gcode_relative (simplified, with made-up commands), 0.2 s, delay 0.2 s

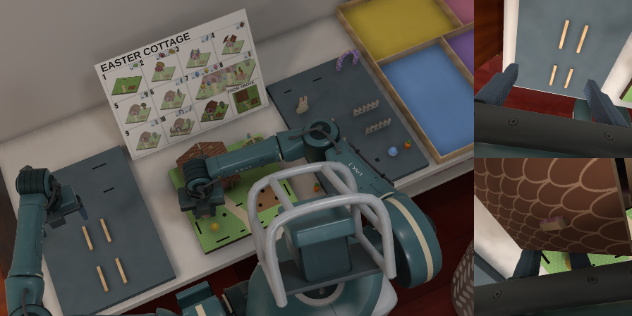R 415 96 34, -4 0 -100, -25 -97 1, 31. L 451 420 216, 0 0 -100, 1 -100 0, 90. Base. Camera -272 242 1614, 45 -16 -88, -41 -91 -4

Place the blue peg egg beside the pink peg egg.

T1 G91 G1 X-0.7 Y-0.1 Z17.3
